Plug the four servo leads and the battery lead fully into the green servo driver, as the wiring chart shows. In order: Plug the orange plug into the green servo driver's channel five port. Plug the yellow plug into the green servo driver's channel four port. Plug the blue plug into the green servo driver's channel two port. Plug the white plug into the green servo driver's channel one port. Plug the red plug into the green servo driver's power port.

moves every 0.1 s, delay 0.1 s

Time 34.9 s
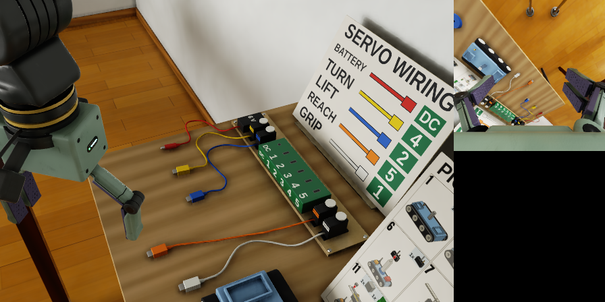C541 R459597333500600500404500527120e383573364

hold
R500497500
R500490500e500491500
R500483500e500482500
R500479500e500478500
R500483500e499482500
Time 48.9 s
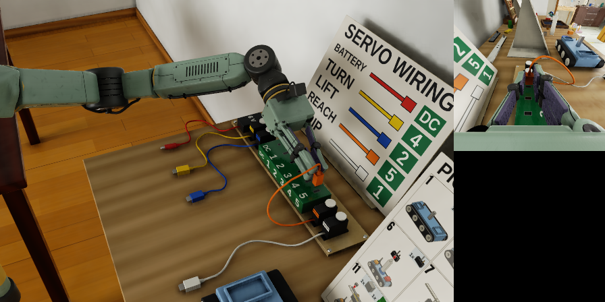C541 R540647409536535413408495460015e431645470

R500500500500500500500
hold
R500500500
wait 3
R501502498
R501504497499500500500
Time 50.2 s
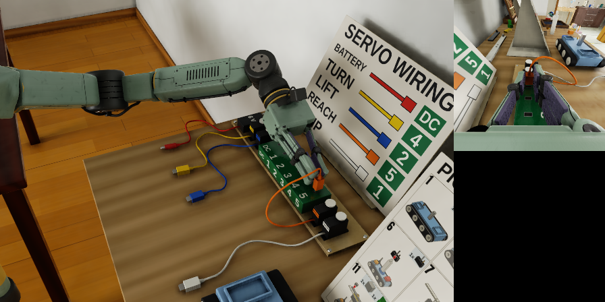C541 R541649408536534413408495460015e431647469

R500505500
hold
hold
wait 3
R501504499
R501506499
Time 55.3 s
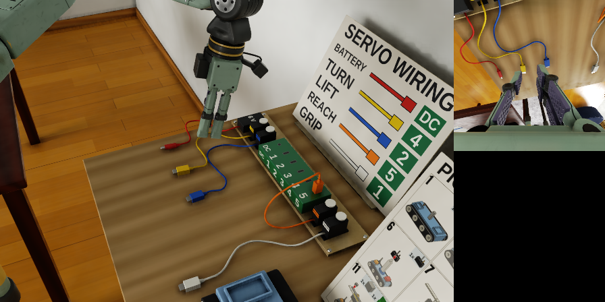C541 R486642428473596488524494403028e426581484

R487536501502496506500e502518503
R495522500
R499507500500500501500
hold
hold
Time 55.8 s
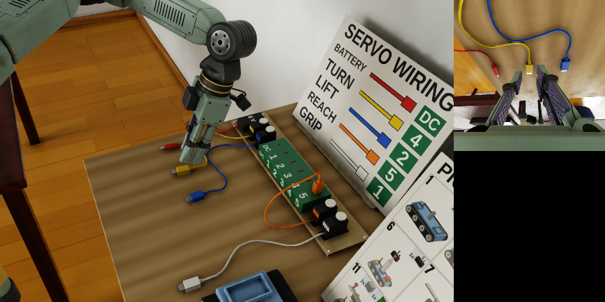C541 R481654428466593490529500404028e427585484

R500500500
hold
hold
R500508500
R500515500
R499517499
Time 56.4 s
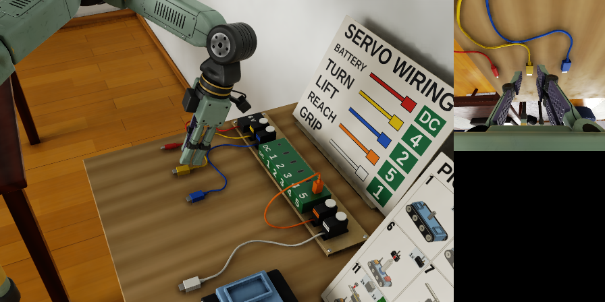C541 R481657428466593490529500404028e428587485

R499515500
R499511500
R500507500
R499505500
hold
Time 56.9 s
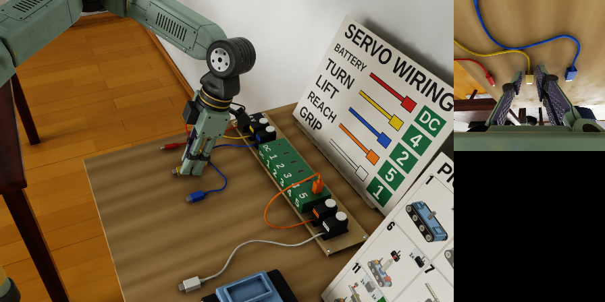C541 R480662428466593489529500404028e428589485

hold
R500500500500499500472
hold
R500500500500500500500
hold
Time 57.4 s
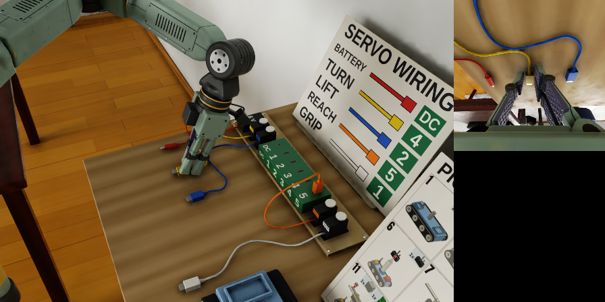C541 R480663428466593489530500404016e428590485

hold
hold
hold
hold
R507485500500503500500
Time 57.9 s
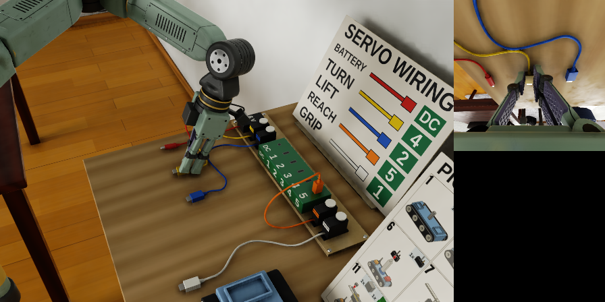C541 R480663428466593489529500404015e428590485

R515470498500508499500
R526462493500516499500
R536463489501524499500
R540470488501530499500e540481469
R538477490500533498500e533477469
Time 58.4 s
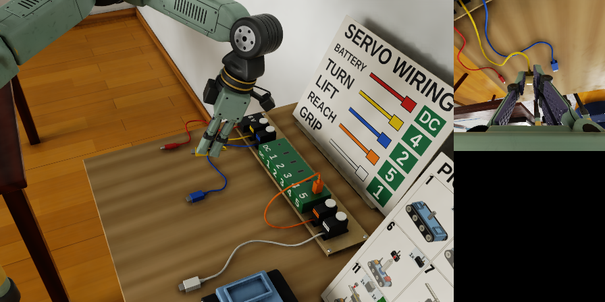C541 R495645424466594501495500400015e442581474

R534483493500533497500
R531488494500533497500
R528491496499533497500
R525492497499533498500
R522492498499534498500
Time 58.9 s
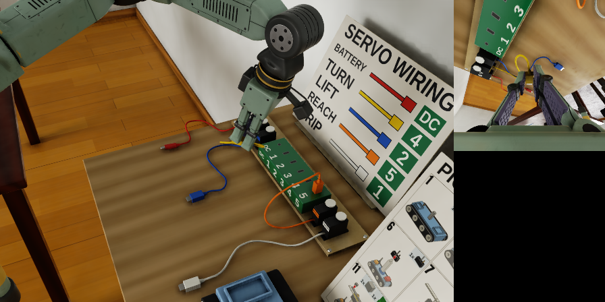C541 R512638421476595518438499422015e453577463

R519493498498533498500
R518495500498533497500
R517496502498533498500
R516498503497533499500
R515499503496533499500
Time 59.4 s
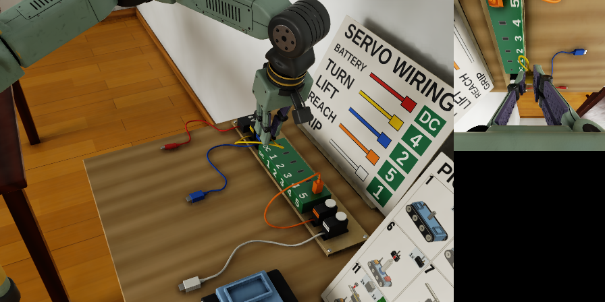C541 R521635422493597524404500472015e454576462

R514499503495533499500
R514499504493532499500
R514500504486528501500
R515501504479522503500
R516502502473513505500
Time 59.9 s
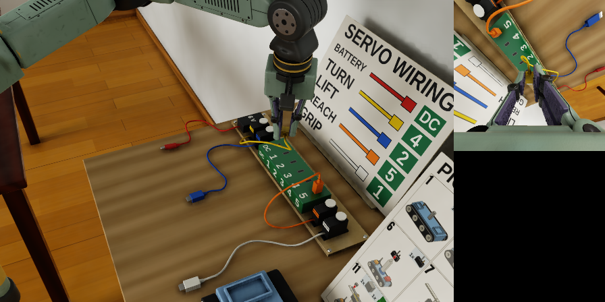C541 R528635423502600509402500522015e452580466

R516503499470505507500
R514505497469500508500
R513506495468497508500
R512508494468495508500
R511510492468494507500
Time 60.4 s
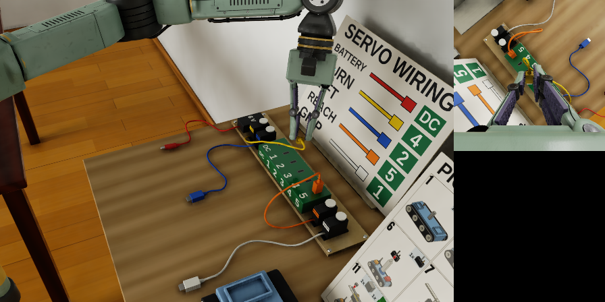C541 R537638422488585448403502526015e456600465

R508512492469491506500
R505513491470488505500
R503514491472484503500
R501514491475480501500
R497513493482475499500
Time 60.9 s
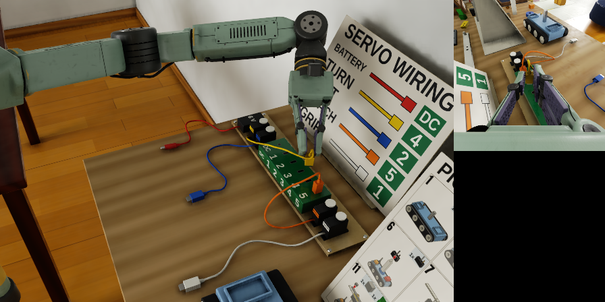C541 R539645417501545411400502500015e449624467

R495509495490472498500
R494503496495474499500
R495501497498480500500
R497500499499489500500
hold
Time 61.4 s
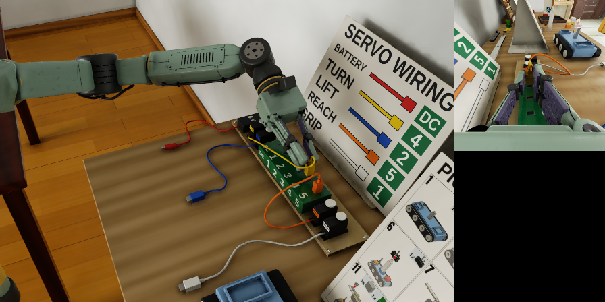C541 R537647415537536414408502461015e426640476

R500501499
R500501499500500500500
R500500499
hold
hold
hold
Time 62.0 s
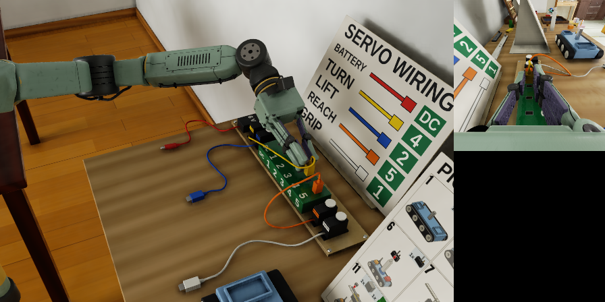C541 R537647415537536414408502461015e425640476

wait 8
R501503499
R502506498501499500500
R502507498
R501505499
R501504500
R500504500
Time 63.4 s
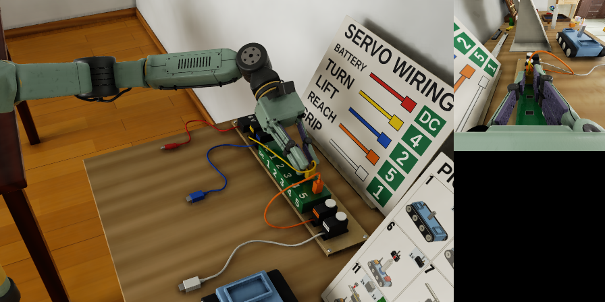C541 R538650415538537415408502460015e425641476

R500505499
R500507499
hold
hold
R501504500
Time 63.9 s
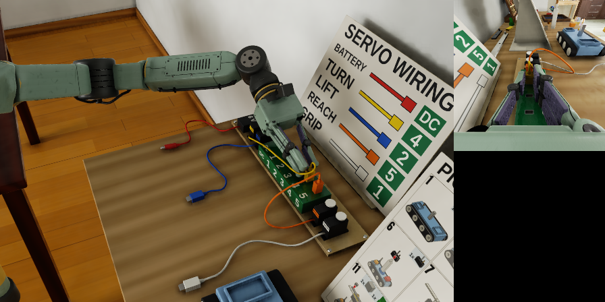C541 R537651415538536415408502460015e425642476

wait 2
R501505499
R501507499
R501510499
R501511499
R501509499
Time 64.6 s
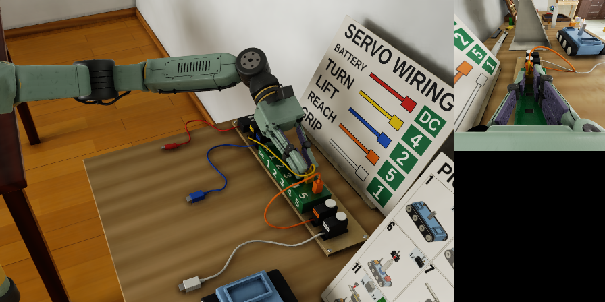C541 R537652415538535415408502460015e425643475

R501510499
hold
hold
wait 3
R501505499
R501502499
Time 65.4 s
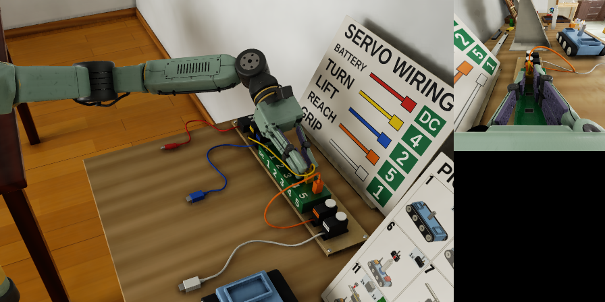C541 R537652415538535415408502460015e425643475

R501501499
hold
hold
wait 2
R501502500500500500515
R501502500500500500513
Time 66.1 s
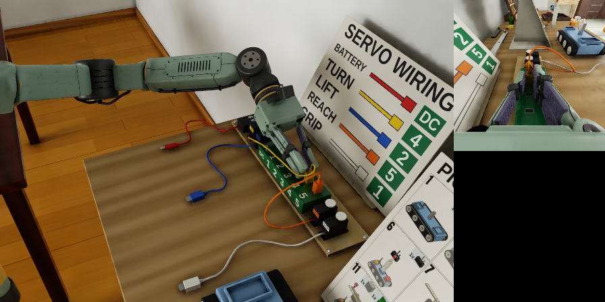C541 R537652415538536415408502460015e425642475

hold
hold
hold
hold
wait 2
R496495507
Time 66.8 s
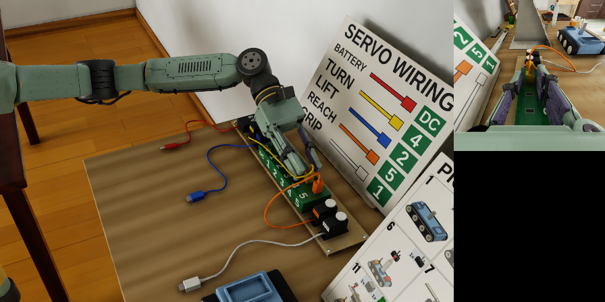C541 R538653415538537415408502460028e425642475

R492489516501499501500
R488479524502495506500
R487472525504491512500
R487470519506485519500
R486472511507481524500
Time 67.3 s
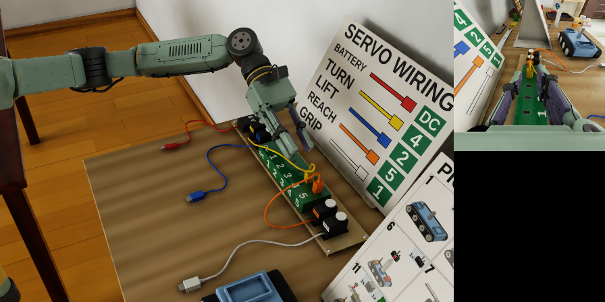C541 R533643425541545421413492450028e418630484

R485477504508479526500
R485481500508479527500
R484484497507479527500
R481486495508478528500
R480489494508478527500
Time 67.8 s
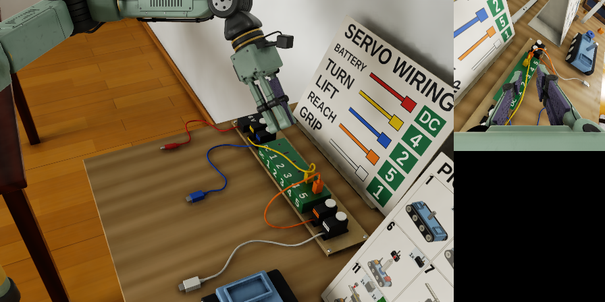C541 R524632426538575446450468420028e418595489

R479493493508479527500
R476496490508479527500
R472498488508479527500
R468501486508478528500e518472483
R465506486508478528500e520488486
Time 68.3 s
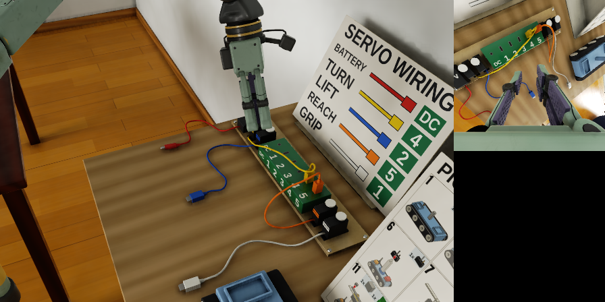C541 R511629421511595470503470405028e425571481

R464515485508479527500e522506491
R463524484507480527500e522508491
R466536484506483523500e518509493
R472543487505487517500
R481541491503492511500
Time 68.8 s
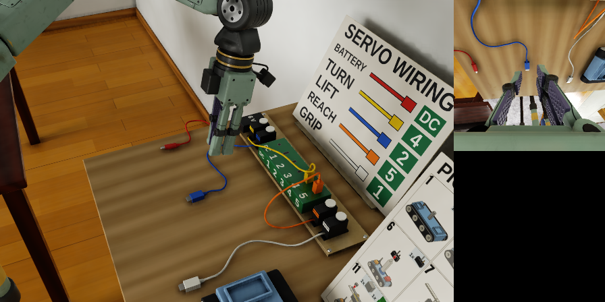C541 R492641413476595481546494411028e435574477

R491533495501495506500
R497519497
hold
hold
hold
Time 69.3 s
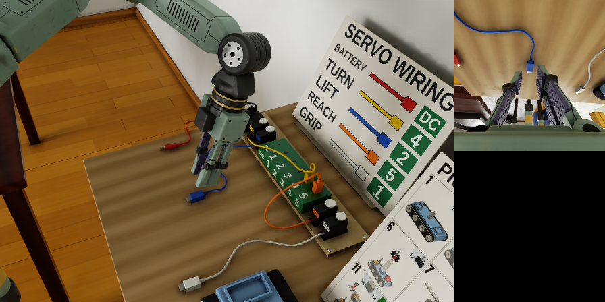C541 R488653411469593481552500414028e437578477

hold
R501511498501504500500
R501521496501508501500
R501522497500506501500
R500517500500502500500
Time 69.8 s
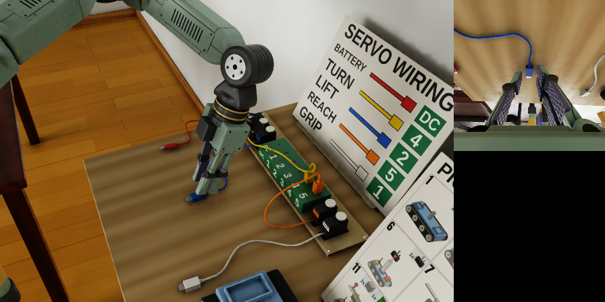C541 R489660410467593484545501411028e441582475

R499512501
R499508500
R500504500
R500504501500500500472
hold
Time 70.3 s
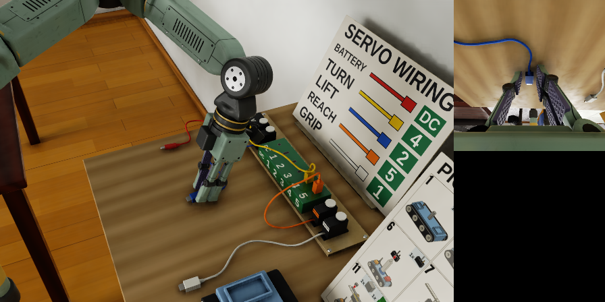C541 R488663410468593484545500411028e441583476

hold
hold
hold
hold
hold
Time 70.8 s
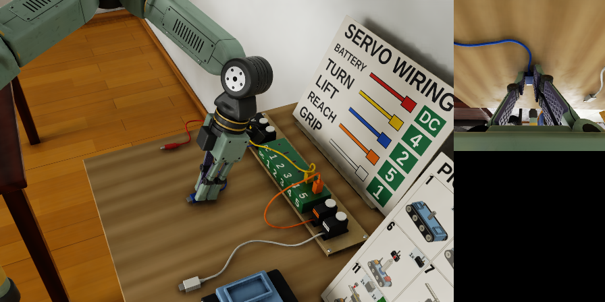C541 R489663410468593483545499411015e441584476

hold
hold
hold
R504488502501503500500
R510473503501508500500
R522464502501517499500
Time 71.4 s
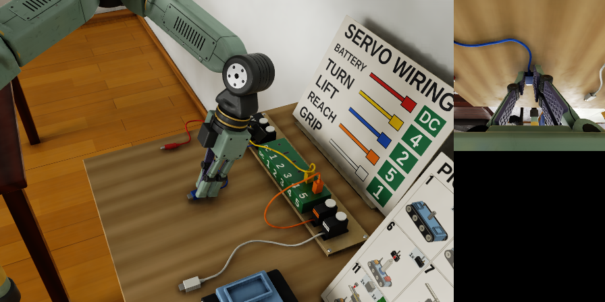C541 R491658410467593486540500408015e442581474

R530465503501525499500
R534470504501531499500
R532477505500532499500
R529483503500532498500
R526488501500532497500
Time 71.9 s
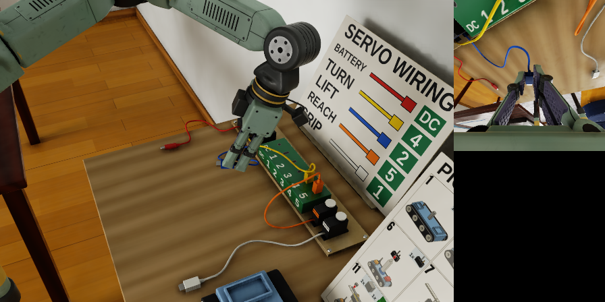C541 R507643412467594504488500401015e454577462

R524489501500533497500
R521490502500533498500
R519492502499533498500
R517493501499533498500
R515494502499532498500
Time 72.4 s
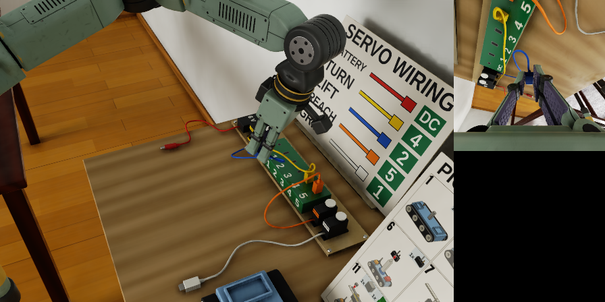C541 R517638413476595519437500422015e459577456

R514494502498532498500
R514494504497532498500
R513495505497532499500
R511497506497532499500
R511499506496532499500
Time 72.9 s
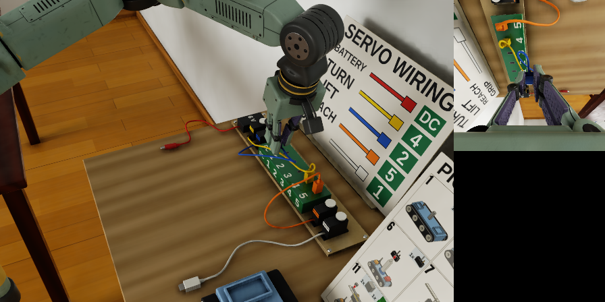C541 R525635415494597524403500477015e458576457

R511500508494531499500
R511500508491530500500
R512500510484525502500
R512501511477518504500
R511502512471509506500
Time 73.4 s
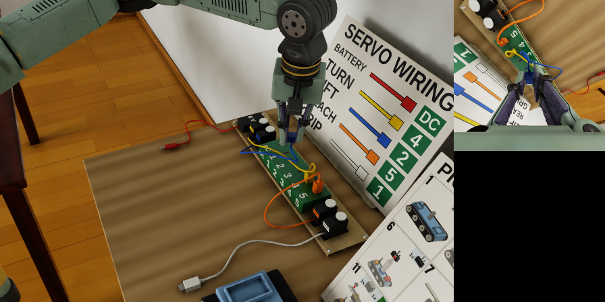C541 R531635419500600506403499523015e454580463

R509503511469503508500
R506505509469499508500
R505506509470497508500
R504507510469495508500
R503509509469493507500
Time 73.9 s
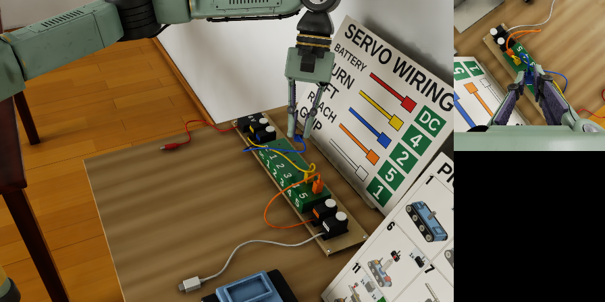C541 R535638425486583445403500524015e454601466

R501512508470491506500
R499512507471489504500
R497514507473484502500
R495514506477479501500
R493512503484475500500
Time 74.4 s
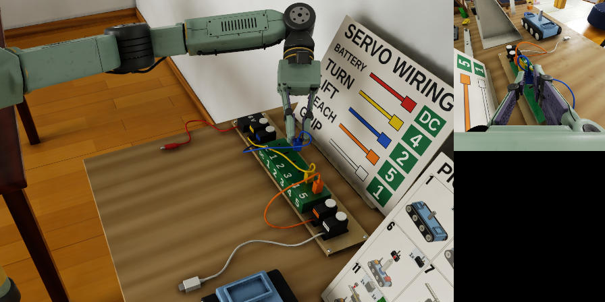C541 R534645429502544410400500498015e444624472

R492509500491472499500
R493505499496475499500
R495501499498481499500
R498501499500489500500
hold
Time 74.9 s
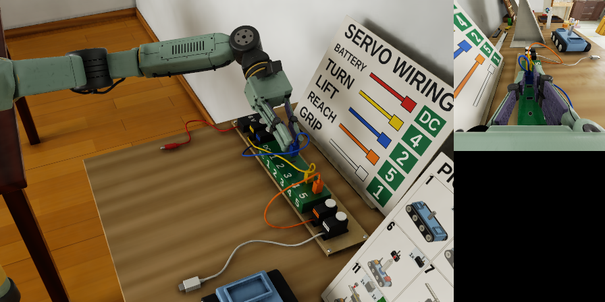C541 R531647429537536414408500460015e419639480

R500500499500500500500
hold
hold
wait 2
R500503500499500500500
R501506499498500499500
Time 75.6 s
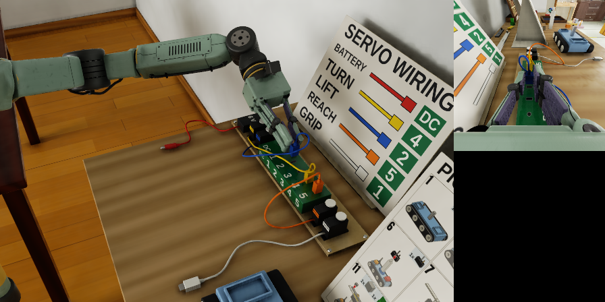C541 R531647429537536414408500460015e419639480

R501506499
R501504500
R500504501
R500505500
R500505500
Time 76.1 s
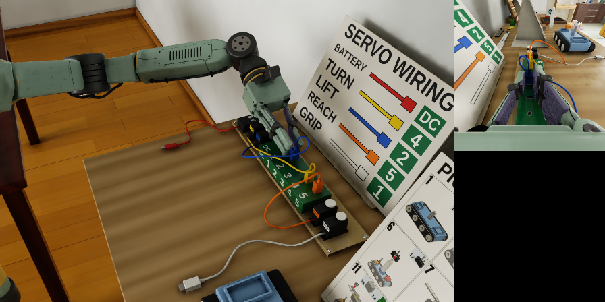C541 R532650429537534414408500460015e419641479

R500504500
hold
R500503500
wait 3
R500504500
R500506500
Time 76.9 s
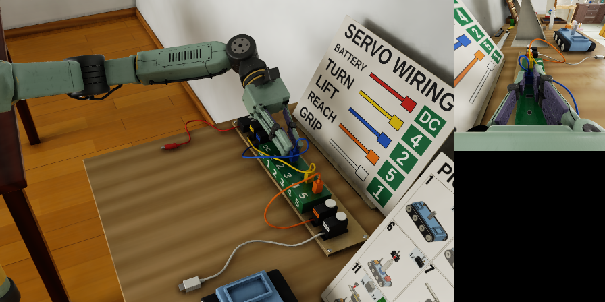C541 R532651429537534414408500460015e419642479

R500509500
R500510501
R500509501
R500508501
hold
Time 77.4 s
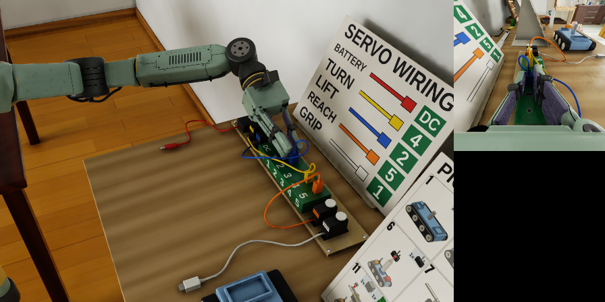C541 R532652429538533413408500460015e419643478

hold
hold
hold
hold
R501504500
R501500500
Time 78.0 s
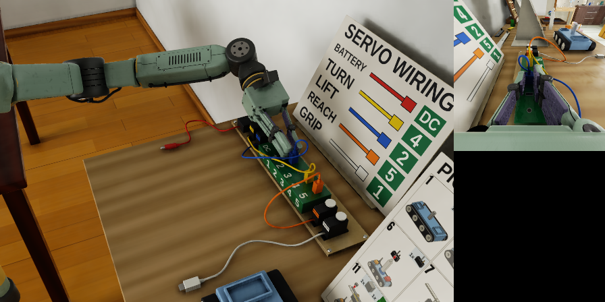C541 R531652429538533413408500460015e419643478

hold
hold
R500500501
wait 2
R500500501500500500514
R500500501500500500513
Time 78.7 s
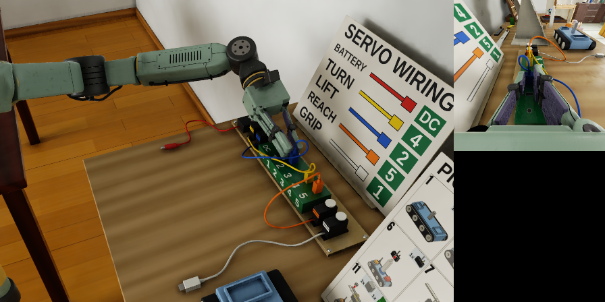C541 R532652429537534414408500461015e419642478

hold
hold
R500500499
hold
hold
hold
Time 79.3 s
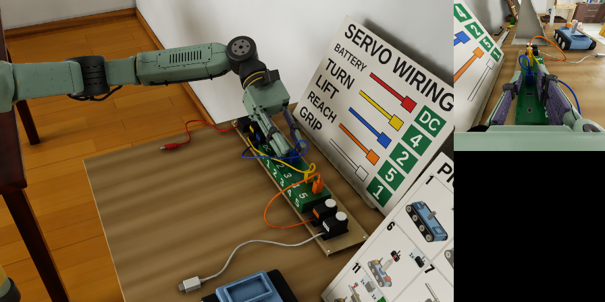C541 R532652429537534414408500460028e419642478

hold
R496496508
R492491516501499501500
R489483520503496506500
R487476519505491512500
R487472509508486518500
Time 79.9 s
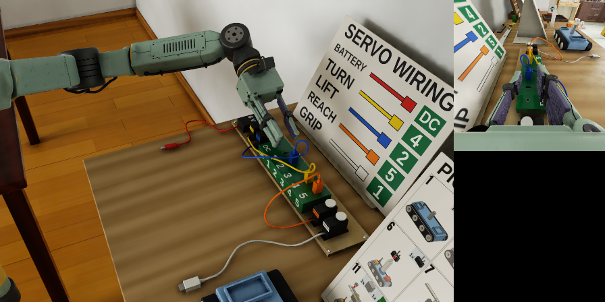C541 R528647435539539416410496456028e416639481

R488471498510483524500
R488476486510482526500
R487480479511481526500
R486484473511480526500
R484485467511480527500
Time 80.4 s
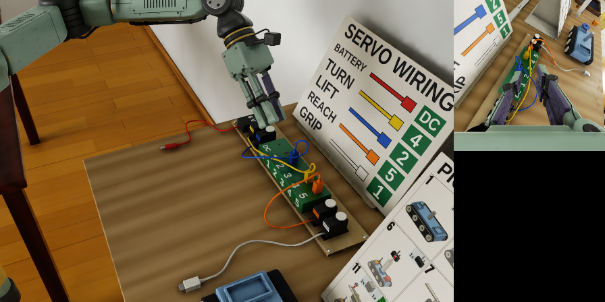C541 R520633429537574443442471424028e413601491

R482489462510480527500
R480491457510480527500
R478495451511481527500
R478499447511481526500e546462465
R478504446510482524500e550489467
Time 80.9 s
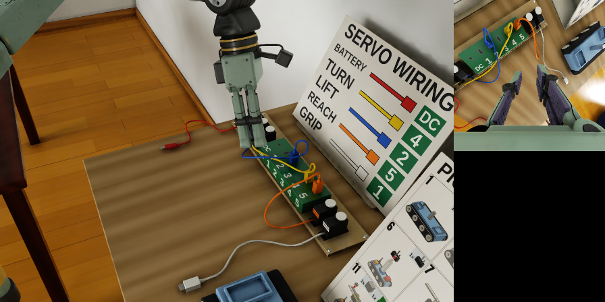C541 R510629407514594468483470406028e426573482

R479507447509483522500e550502467
R478510446508485521500e549509465
R478513446507487519500e543507463
R477517449506488517500e537503462
R477521453506489515500e531503464
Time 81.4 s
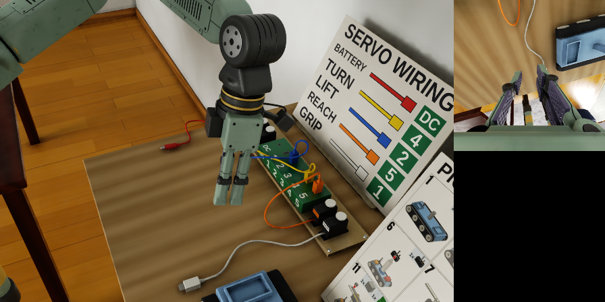C541 R497636376480597484523488403028e455572458

R480528457505491512500e528510467
R484535461504493509500
R489535473502495506500
R494529487501497504500
R498517496500498502500
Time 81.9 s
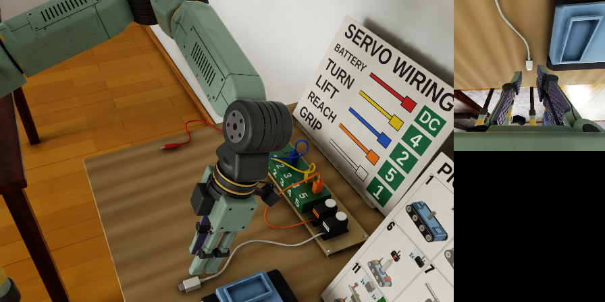C541 R489651359467594488534500406028e466577445

hold
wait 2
R500500500
hold
hold
R500508502
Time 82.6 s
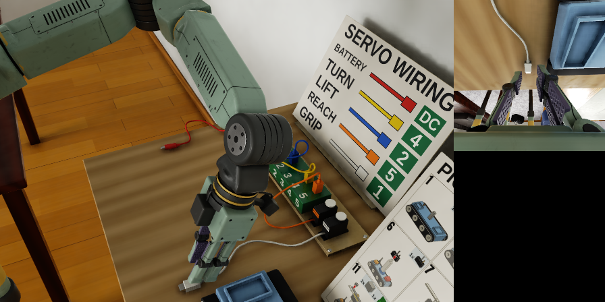C541 R489654359466593487536500407028e467580445

R499516504
R499518503500499500500
R500515501
R500511500
R500508500
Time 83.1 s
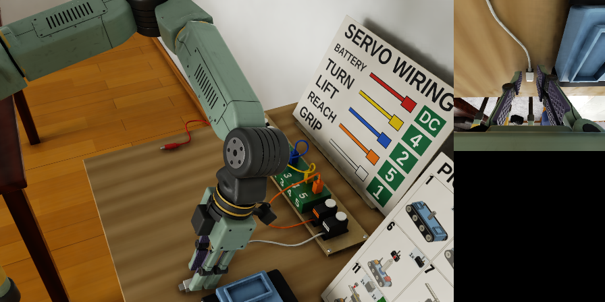C541 R489661360466593487536500407028e467583445

R500505500
hold
R500501499
R500501500500500500472
hold
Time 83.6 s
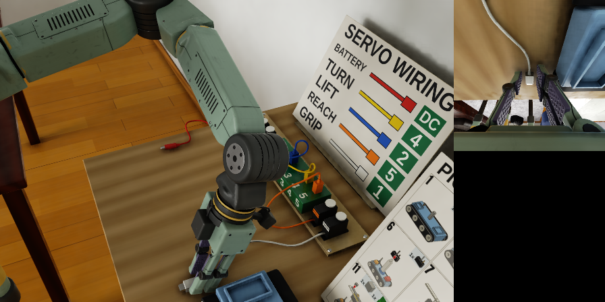C541 R489663360467593487536500407027e468584445

hold
hold
R500500500
hold
hold
